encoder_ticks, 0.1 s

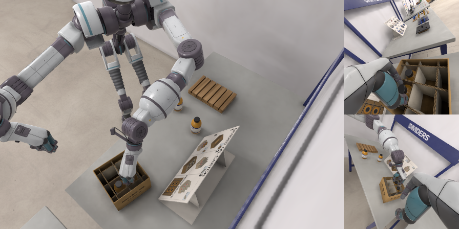R joints 98 62 -24 78 96 -104 -41, 710 -551 355, -1 0 -100, 56 83 -1, 18, tips 22 31 153, 23 85 155, 9 54 92. L joints 126 -1 -103 65 76 -50 41, 860 -298 121, 0 0 -100, -83 56 0, 17, tips 21 -31 153, 23 -84 155, 9 -54 82. Torso joints 374. Base. Camera 1317 -330 1213, -51 27 -82, 46 89 1
3159,2757,1769,2937,3139,863,1580,18,22,31,153,23,85,155,9,54,92,3486,2033,880,2788,2914,1478,2515,17,21,-31,153,23,-84,155,9,-54,82,374,0,0,2048

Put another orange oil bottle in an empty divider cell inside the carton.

3159,2757,1770,2937,3139,863,1580,17,22,32,153,23,85,155,9,54,92,3492,2034,887,2790,2918,1470,2511,17,21,-32,153,23,-84,155,8,-54,82,374,0,0,2048
